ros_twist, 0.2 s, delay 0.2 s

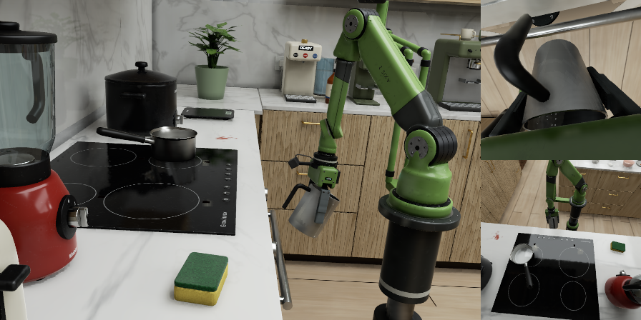R 185 -220 818, 11 9 -99, 11 -99 -8, 91. Camera 411 912 1311, -1 -95 -30, -100 0 5

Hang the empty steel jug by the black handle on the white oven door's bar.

twist: {linear: {x: -0.003, y: 0.014, z: -0.046}, angular: {x: 0.01, y: -0.06, z: -0.22}}
gripper: {position: 0.078}
